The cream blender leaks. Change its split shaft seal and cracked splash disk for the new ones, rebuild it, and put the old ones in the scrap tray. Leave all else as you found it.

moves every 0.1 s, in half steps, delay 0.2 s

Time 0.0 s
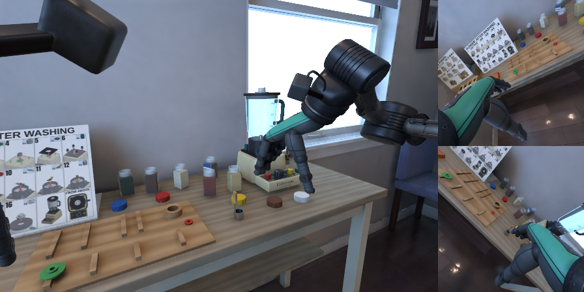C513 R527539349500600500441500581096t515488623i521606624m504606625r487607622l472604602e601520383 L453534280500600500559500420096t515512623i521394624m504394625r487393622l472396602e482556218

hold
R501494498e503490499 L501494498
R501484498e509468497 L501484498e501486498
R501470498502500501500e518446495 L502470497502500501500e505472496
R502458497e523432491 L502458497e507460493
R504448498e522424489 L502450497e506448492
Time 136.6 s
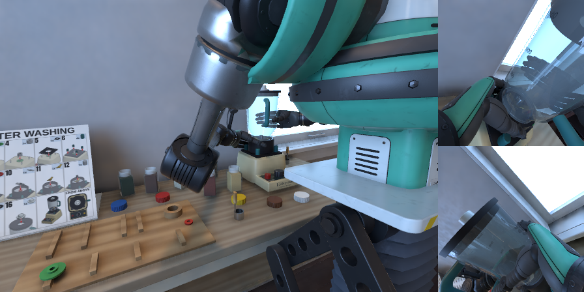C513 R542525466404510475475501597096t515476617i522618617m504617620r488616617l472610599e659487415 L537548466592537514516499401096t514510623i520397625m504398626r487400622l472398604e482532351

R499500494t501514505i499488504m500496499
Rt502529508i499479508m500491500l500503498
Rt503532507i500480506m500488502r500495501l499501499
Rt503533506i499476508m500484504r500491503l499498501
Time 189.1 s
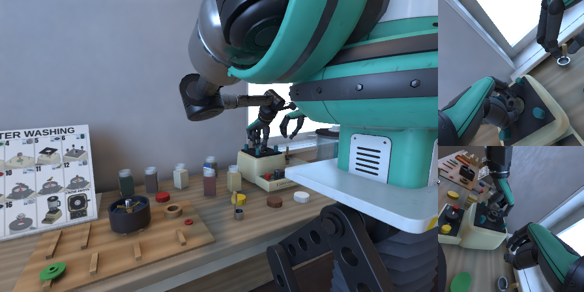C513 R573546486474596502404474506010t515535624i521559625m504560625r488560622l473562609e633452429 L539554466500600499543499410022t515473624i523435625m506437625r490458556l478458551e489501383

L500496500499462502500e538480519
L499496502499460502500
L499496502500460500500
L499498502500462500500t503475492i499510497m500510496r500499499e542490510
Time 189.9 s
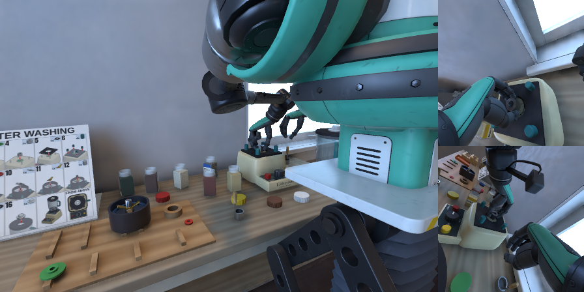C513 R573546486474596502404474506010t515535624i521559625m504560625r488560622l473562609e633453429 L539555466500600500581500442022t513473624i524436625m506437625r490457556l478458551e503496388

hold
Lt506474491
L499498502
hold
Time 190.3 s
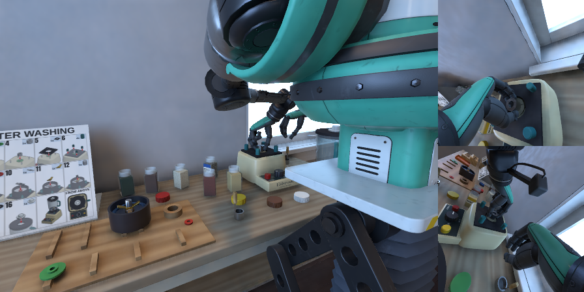C513 R573546486474596502404474506010t515535624i521559625m504560625r488560622l473562609e633453429 L539554466500600500583500445022t514473624i524436625m506437625r490457556l478458551e503496388

hold
L500500500500500500500
hold
hold
hold
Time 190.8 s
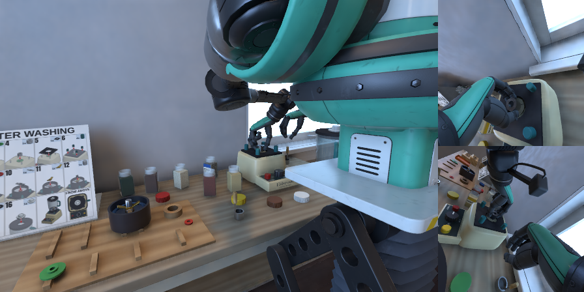C513 R573546486474596502404474506010t515535624i521559625m504560625r488560622l473562609e633452429 L539555466500600500584500445022t514473624i524436625m506437625r490457556l478458551e503496388

Lt505479494i498508498m499508497
Lt502492498i499503499m500503499
Lt500501500i500499500m500499500
hold
Lt500501500i500498500m500498500
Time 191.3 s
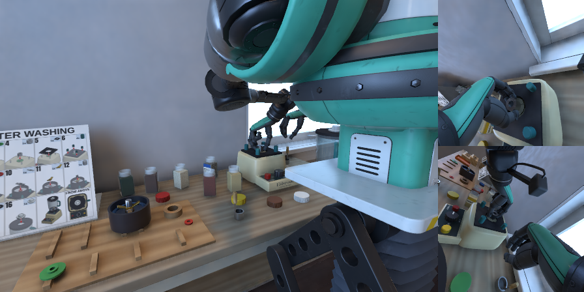C513 R573546486474596502404474506010t515535624i521559625m504560625r488560622l473562609e633452429 L539554466500600500584500445023t514474624i524435625m506436625r490457556l478458551e503496388

Lt500501500i500498500m500498500
Lt500504500i500495500m500494500r500500501l500500501
Lt501507500i500493500m500491500r500500503l500500503
Lt501504500r500501503l500501503
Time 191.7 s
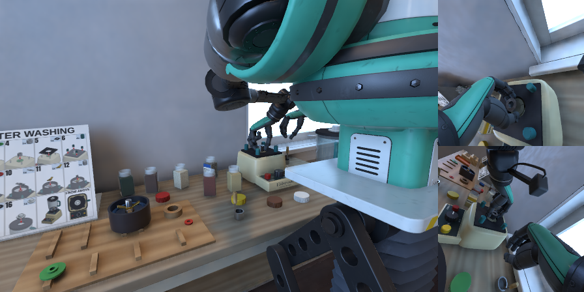C513 R573546486474596502404474506010t515535624i521559625m504560625r488560622l473562609e633452429 L539554466500600500583500445030t514477624i524432625m506433625r490457556l478458551e504496388

Lr500502506l501502505
Lr500501504l500501503
L500498500500508500500r500500504l500500503
L499498502500516500500r500500502l500500502
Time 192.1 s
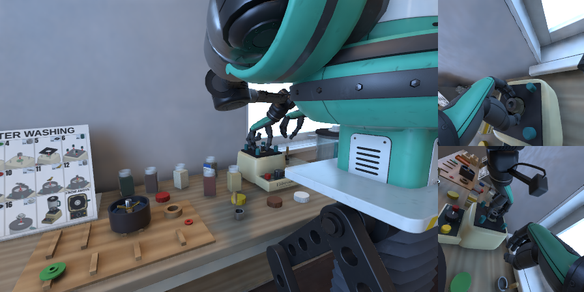C513 R573546486474596502404474506010t515535624i521559625m504560625r488560622l473562609e633453429 L539555466500600500583500445040t515481624i524426625m506425625r490459562l479460556e504496388

L497498501500532500500r500500502
L498500499500546500500r500501502l501501502
L500500500500558500500
L500498500498562499500
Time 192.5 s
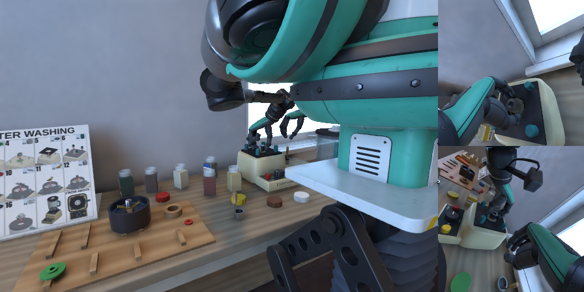C513 R573546486474596502404474506010t515535624i521559625m504560625r488560622l473562609e633453429 L539554466500600500570500429041t515481624i524426625m506425625r490459565l479460559e497496387

L501498498498562499500e441490486
L501498498500562500500e444488486
L500500500500562500500e448490484
L498500499499562497500
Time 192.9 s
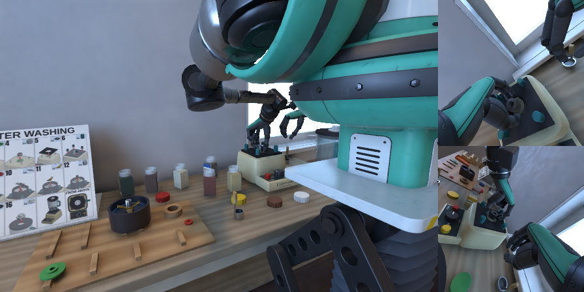C513 R573546486474596502404474506010t515535624i521559625m504560625r488560622l473562609e633452429 L539554466499600499534500406041t515481624i524426625m506425625r490460566l479461560e485495384

L498498499499562497500
L498498499501562498500
L500498500500562500500
L500500500498562499500
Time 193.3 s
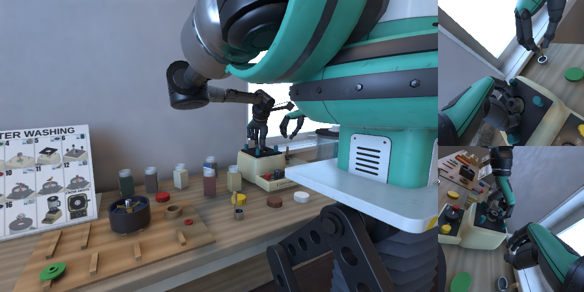C513 R573546486474596502404474506010t515535624i521559625m504560625r488560622l473562609e633452429 L539554466499600499491499400041t515481624i524426625m506425625r490460566l479461560e477494381

L501498503499562497500
L499498502499562497500
L499498502501562498500
L500500500500562500500
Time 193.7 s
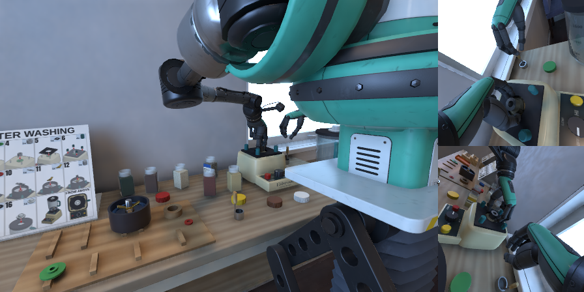C513 R573546486474596502404474506010t515535624i521559625m504560625r488560622l473562609e633452429 L539554466500600499449499414041t515481624i524426625m506425625r490460566l479461560e475493380

L500500500500562500500
L501500498500562500500
L500498500500562500500
L500498500500558500500
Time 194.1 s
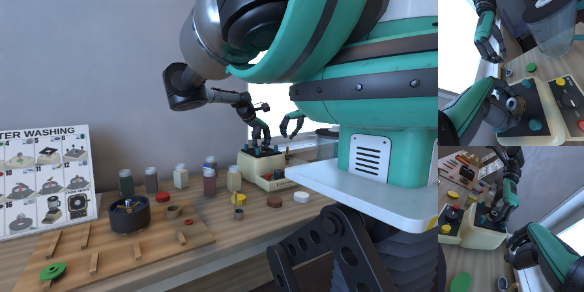C513 R573546486474596502404474506010t515535624i521559625m504560625r488560622l473562609e633452429 L538554466499600499418499443041t515481624i524426625m506425625r490460566l479461560e479495381

L501500498498546499500
L501500498500532500500
L499498497500516500500
L498498499
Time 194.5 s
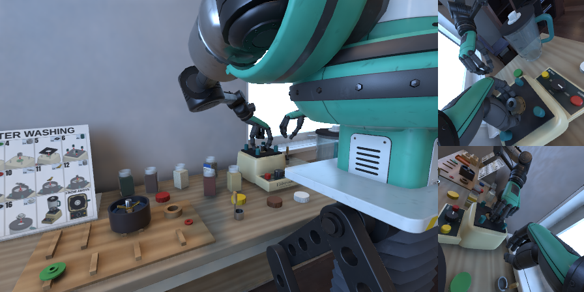C513 R573546486474596502404474506010t515535624i521559625m504560625r488560622l473562609e633452429 L538554466500600499404500473041t515481624i524426625m506425625r490460566l479461560e488495385

hold
L500500500
hold
hold
hold
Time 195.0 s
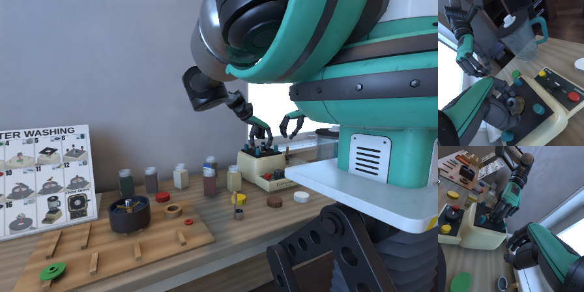C513 R573546486474596502404474506010t515535624i521559625m504560625r488560622l473562609e633452429 L538554466500600499403499475041t515481624i524426625m506425625r490460566l479461560e489495385

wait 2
Lt500495500i500504500m500505500
hold
Li500504500m500505500
Lt500496500i500504500m500505500
Li500504500m500505500
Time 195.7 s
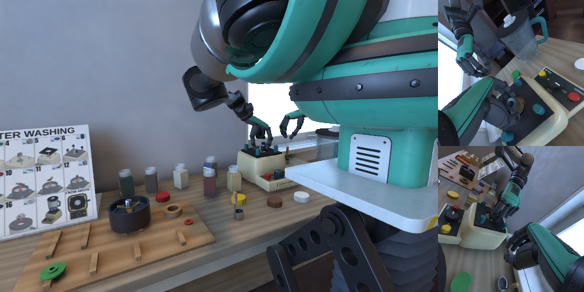C513 R573546486474596502404474506010t515535624i521559625m504560625r488560622l473562609e633452429 L538554466500600499403499475032t515477624i524430625m506430626r490460566l479461560e489495385

Lt500496500i500504500m500505500
Lt500496500i500504500m500501499
Lt500498500i500501500m500502499
L500500500t501489497i499504498m500506497r500500498l500500498
Lt501484495i499507498m500509497r500500497
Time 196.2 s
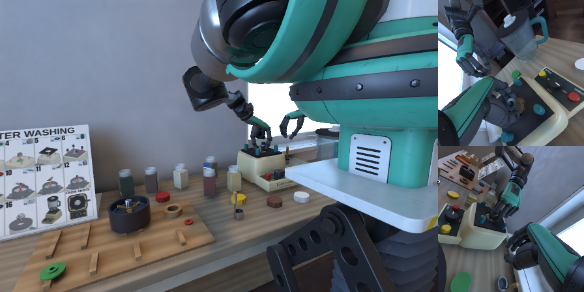C513 R573546486474596502404474506010t515535624i521559625m504560625r488560622l473562609e633452429 L538554466500600499403499475025t515474625i524434625m506434625r490460566l479461559e489495385

L501500498500498500500r500500497l501500497
L501498498500490500500i499508498m500509497r500500497e483496496
L501498498500480500500r500500497l501500498
L501498498500466500500t502485496r500500497l500500498
L499498497500456500500
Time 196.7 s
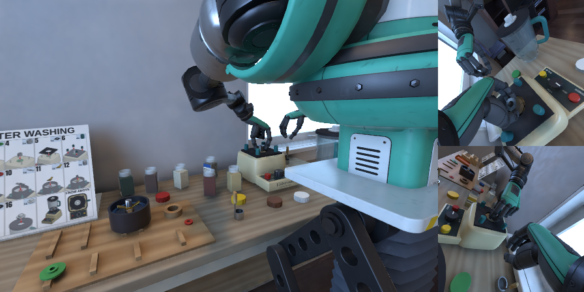C513 R573546486474596502404474506010t515535624i521559625m504560625r488560622l473562609e633452429 L538554466500600499405499470023t514473624i524435625m506435625r490460562l480461556e486495384

L499498497500450500500t503484496i499506499r500499497l500500498
L500498500502448501500t503482495i499507498l500499498
L500498500502448501500t504480494i498509497m500510496l500499498e468482490
L501498498500448500500t504479493m500511496r499499498
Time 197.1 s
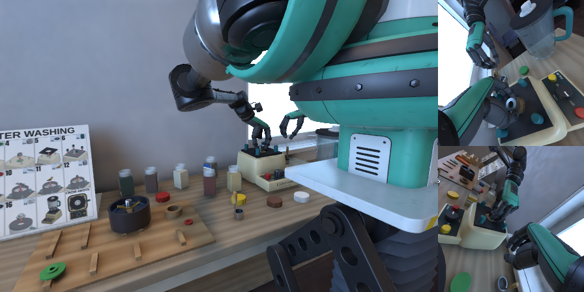C513 R573546486474596502404474506010t515535624i521559625m504560625r488560622l473562609e633453429 L539554466500600499418499443023t514473624i524435625m506435625r491459558l479461554e478495381

L501498498500446500500t504482495i498508498m500509497l500499499
L501498498500446500500t503484496i499507498r500499499l500499499
L501498498500448500500t503481495i499508498r500498499
L500498500500448500500t504479494i499510497m499511496l500499499
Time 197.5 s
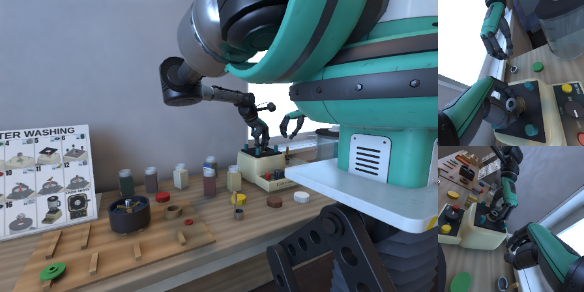C513 R573546486474596502404474506010t515535624i521559625m504560625r488560622l473562609e633453429 L539554466500600499444499417022t515473624i524435625m507435625r490459557l479459552e474491380

L500498500502446501500t504478493i498510497
L500498500502446501500
L500496500499446502500e521498512
L500496500499448502500e527498514
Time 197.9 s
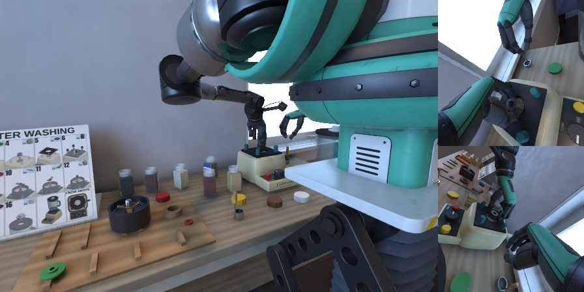C513 R573546486474596502404474506010t515535624i521559625m504560625r488560622l473562609e633453429 L539554466500600500478500402022t515472624i524435625m506436625r490457556l478458551e476492381

L502498501499448502500e531500514
L500496500500446500500
L500498500500446500500
L500498500499448502500
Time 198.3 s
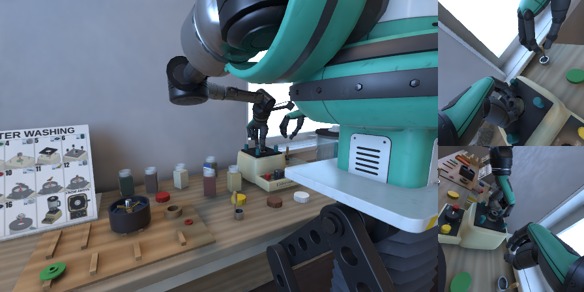C513 R573546486474596502404474506010t515535624i521559625m504560625r488560622l473562609e633453429 L539554466500600499514499401022t516472624i524435625m506436625r490457556l478458551e481492383

L501498498499448502500
L501498498501448503500
L501498498501446503500
L500496500500448500500e554498513
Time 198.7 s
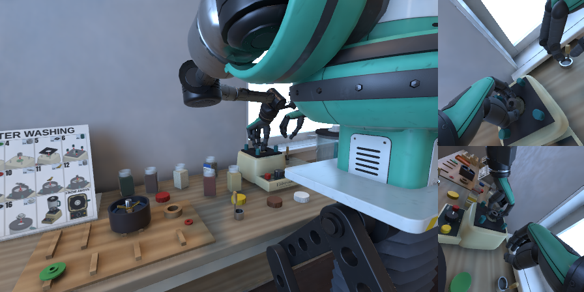C513 R573546486474596502404474506010t515535624i521559625m504560625r488560622l473562609e633452429 L539554466500600500553500415022t516472624i524435625m506436625r490457556l478458551e490494386

L500498500500450500500e555494511
L500498500500456500500t502478493
L500498500499468502500
L500498500499482502500
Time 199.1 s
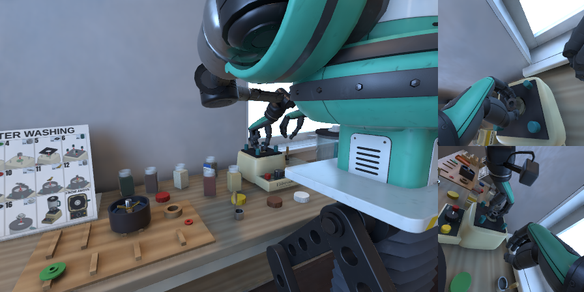C513 R573546486474596502404474506010t515535624i521559625m504560625r488560622l473562609e633452429 L539554466500600500576500435022t516472624i524435625m506436625r490457556l478458551e500494388

L500498500500492500500
hold
hold
hold
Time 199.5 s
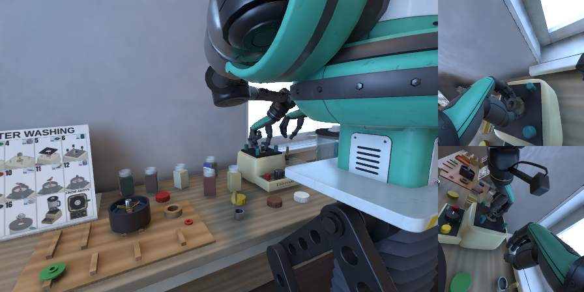C513 R573546486474596502404474506010t515535624i521559625m504560625r488560622l473562609e633452429 L539554466500600500584500445022t515472624i524435625m506436625r490457556l478458551e504494388

hold
Lt501488497i499506499m500506498
Lt500499500i500501500m500501500
Lt500501500i500499500m500499500
Lt500501500i500498500m500499500
Lt500501500i500498500m500498500
Lt500502500i500497500m500497500
Lt500507500i500493500m500491500r500501502l500501501
Lt500506500i500495500r500502506l501502505
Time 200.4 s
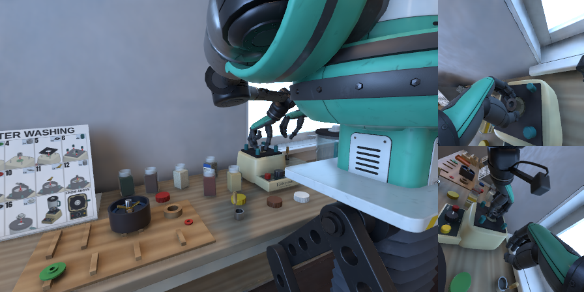C513 R573546486474596502404474506010t515535624i521559625m504560625r488560622l473562609e633452429 L539554466500600500584500445027t515475625i524432625m506433626r490457556l478458551e504494388

Li500497500m501495500r500501504l500501504
Lt500501500i500499500m501499499r500503504l501502504
Lr500502504l501502503
Ll501501503
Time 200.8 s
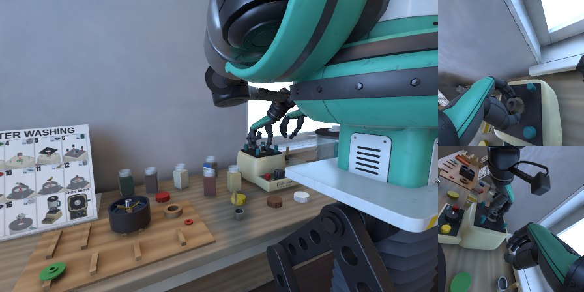C513 R573546486474596502404474506010t515535624i521559625m504560625r488560622l473562609e633452429 L539554466500600500584500445040t514481625i524427625m506425626r490459560l478460555e504494388

L500498500500504500500
L500498500500512500500r500500502l500500501
L498498499500524500500l500500501
L498500499500540500500r500499501
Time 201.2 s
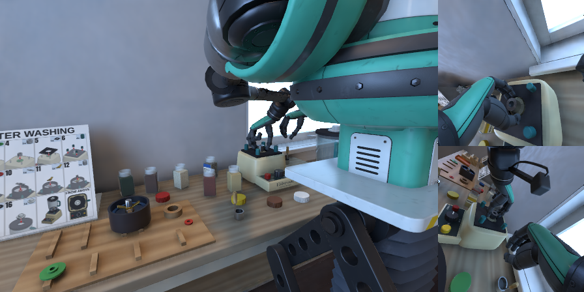C513 R573546486474596502404474506010t515535624i521559625m504560625r488560622l473562609e633452429 L539553466500600500582500442040t514481625i524426625m507425625r490461565l479461558e502494388

L498500499500552500500r500499501
L498500499500560500500
L500500500500562500500l500500501e439492487
L500500500498562499500e441488486
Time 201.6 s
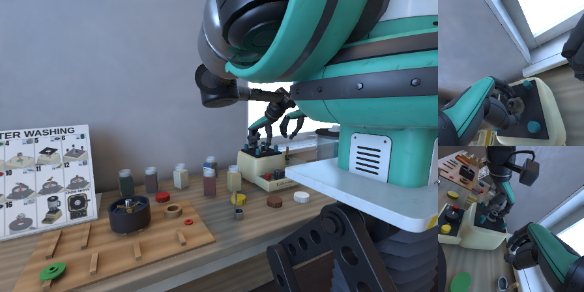C513 R573546486474596502404474506010t515535624i521559625m504560625r488560622l473562609e633452429 L539554466500600500563500422040t514481625i524426625m507425625r490460566l479461559e492494386

L500498500498562499500e447490485
L500498500499562497500e451494483
L500498500501562498500e456494482
L498500499501562498500e463494484
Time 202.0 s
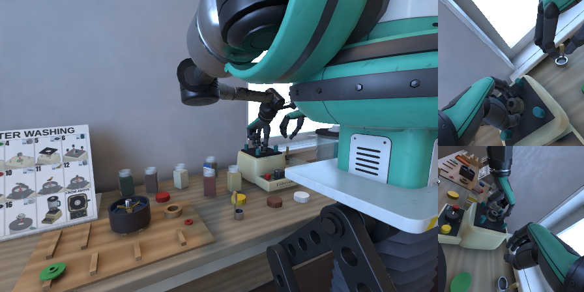C513 R573546486474596502404474506010t515535624i521559625m504560625r488560622l473562609e633453429 L539554466499600499523499403040t514481625i524426625m507425625r490460566l479461560e482492384

L498500499501562498500e469492486
L500500500499562497500e475494490
L499500502498562499500
L499500502498562499500
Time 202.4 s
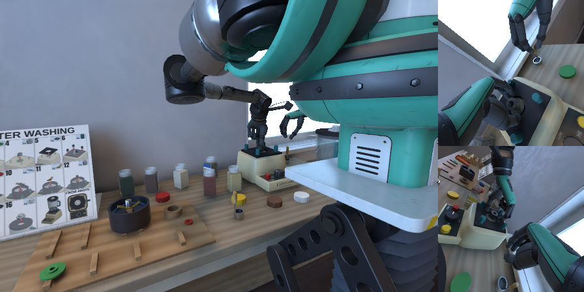C513 R573546486474596502404474506010t515535624i521559625m504560625r488560622l473562609e633452429 L539554466499600500480499402040t514481625i524426625m507425625r490460566l479461560e475490381

L499498502501562498500
L500498500501562498500
L501500498500562500500
L500500500500564500500
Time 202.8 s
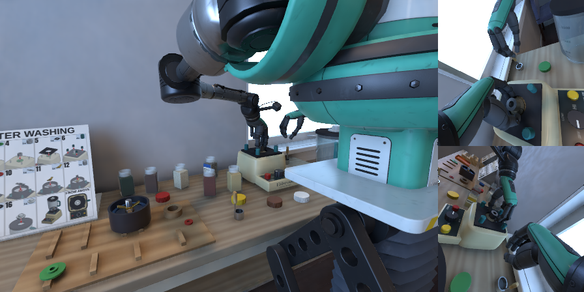C513 R573546486474596502404474506010t515535624i521559625m504560625r488560622l473562609e633453429 L539554466500600499440499420040t514481625i524426625m507425625r490460566l479461560e475491380

L500502500500562500500
L500500500500560500500
L501498498500552500500
L501500498500538500500
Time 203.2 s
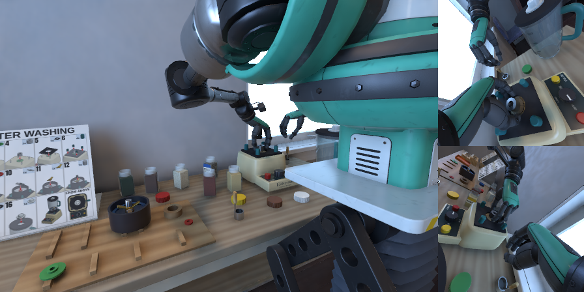C513 R573546486474596502404474506010t515535624i521559625m504560625r488560622l473562609e633453429 L538554466499600499412499452040t514481625i524426625m507425625r490460566l479461560e482494383

L500500500500524500500
hold
hold
hold
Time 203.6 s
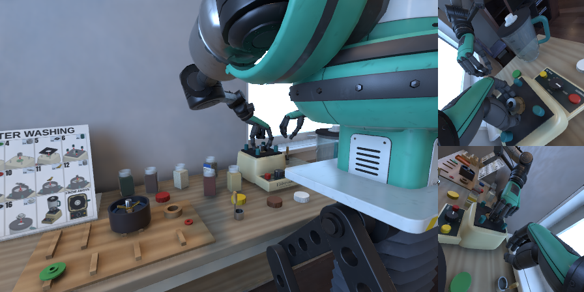C513 R573546486474596502404474506010t515535624i521559625m504560625r488560622l473562609e633453429 L539554466500600499403500475040t514481625i524426625m507425625r490460566l479461560e488494385

hold
Lt501497500i500503500m500502500
Lt501494500i500505500m500504500
Li500505500m500504500
Lt500495500i500505500m500504500
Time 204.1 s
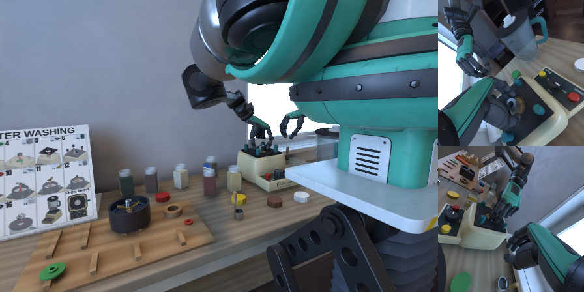C513 R573546486474596502404474506010t515535624i521559625m504560625r488560622l473562609e633453429 L538554466499600499403499475035t515478625i524429625m507427625r490460566l479461560e488494385

Lt500495500i500505500m500504500
Lt500495500i500505500m500504500
Lt499500500i500501500m500504501
Lm500504500
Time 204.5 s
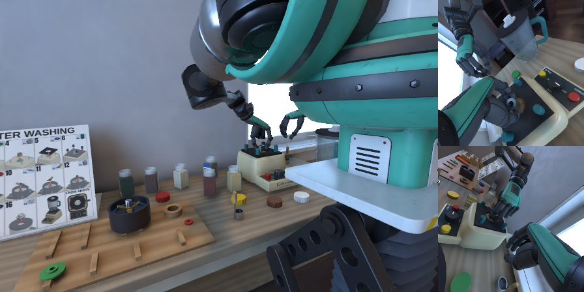C513 R573546486474596502404474506010t515535624i521559625m504560625r488560622l473562609e633453429 L538554466499600499403499475026t515474625i524434626m507433625r490460566l479461560e488494385

Lt500494498i499504499m500501499
Lt501484496i499508498m499504498r500500497l500499498
Lt502480494i499510497m499506497l501500497
L500498500500494500500t502482495r500500497l501500497
L500498500500486500500m500507497r500500497l501500497
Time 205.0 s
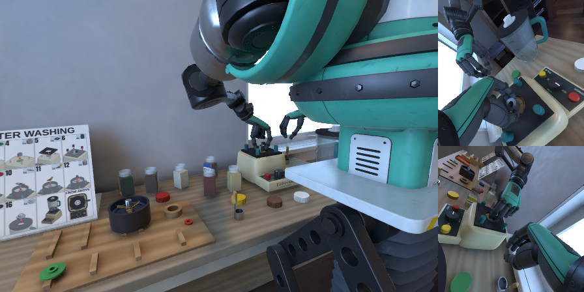C513 R573546486474596502404474506010t515535624i521559625m504560625r488560622l473562609e633453429 L538554466499600499403499474023t515472624i524435625m506434625r490460564l479461558e488494385

L500498500500472500500t502482495r500500497e466498489
L502498501500460500500r500500497l500500498e457494485
L500498500501452498500t502481495i498510498r500500497l500500498e455492484
L500498500501448498500i498510497l500500498
